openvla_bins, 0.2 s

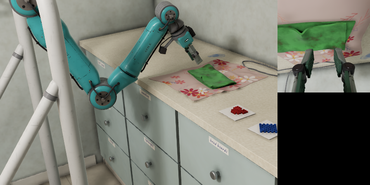R 228 -138 1550, 53 67 51, -32 -40 86, 36. Camera 600, -9 -91 -40

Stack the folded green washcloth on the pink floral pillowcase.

126 131 137 123 102 118 97
